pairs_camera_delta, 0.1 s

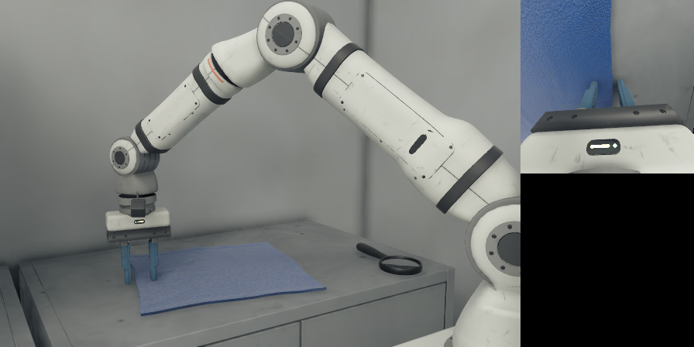R -222 189 975, 2 99 14, -94 6 -33, 35. Camera 337, -1 -99 -14

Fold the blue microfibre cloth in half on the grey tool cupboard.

position x=+0 y=+3 z=+1 rotation rx=+0.0 ry=-0.1 rz=+0.0 grip=+1
